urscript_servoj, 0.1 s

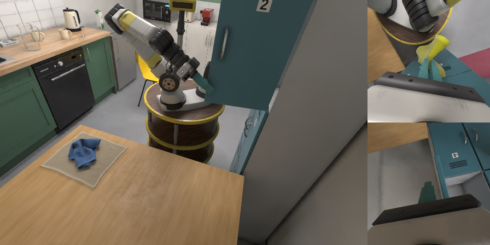R joints -57 -35 -51 125 1 38 -48, 483 -159 500, 58 58 -58, -71 70 -1, 0. L joints -44 -43 -23 116 -21 105 31, 229 263 513, 1 -8 -100, -17 98 -8, 7. Camera 1045 -583 873, -68 39 -62, 44 90 8
servoj([-0.9912, -0.6184, -0.8837, 2.1753, 0.0244, 0.6634, -0.8368]) # right
rq_move(255) # right
servoj([-0.7595, -0.7493, -0.4028, 2.0319, -0.3578, 1.8285, 0.5451]) # left
rq_move(238) # left

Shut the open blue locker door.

servoj([-0.8702, -0.6284, -0.6820, 2.2691, 0.0407, 0.6103, -0.7273]) # right
servoj([-0.7610, -0.7501, -0.4034, 2.0304, -0.3586, 1.8297, 0.5414]) # left
rq_move(244) # left
